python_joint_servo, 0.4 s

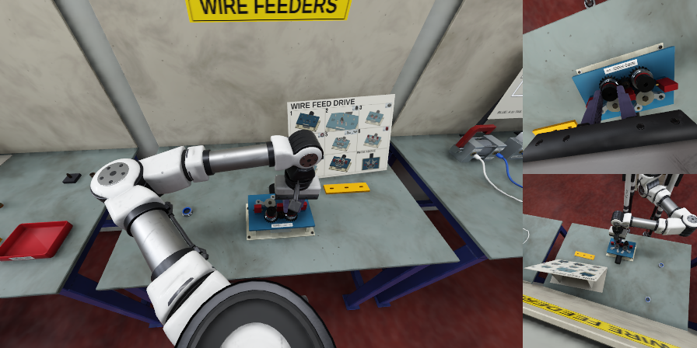R joints -47 92 83 133 84 94 97, 569 -118 107, 0 0 -100, 6 100 0, 26. Torso joints 607. Base. Head -4 47. Camera 250 -5 599, 68 -5 -73, -7 -100 0
arm.servo_j([-0.815, 1.597, 1.447, 2.323, 1.471, 1.645, 1.688])
arm.gripper.move(0.026)
torso.move(0.607)
base.move(0.000, 0.000, 0.000)
head.move(-0.068, 0.814)

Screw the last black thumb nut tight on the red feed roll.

arm.gripper.move(0.041)
